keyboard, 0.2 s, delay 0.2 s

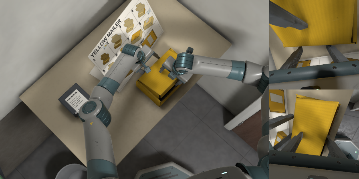R 150 1437 536, -14 98 14, 77 20 -61, 86. L 64 1491 621, 36 92 17, -65 38 -66, 90. Base. Camera 2368, -1 95 31, 100 1 0

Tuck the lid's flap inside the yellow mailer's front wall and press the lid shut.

R> d8 f3 w1 k2 l2 z21 L> a1 w1
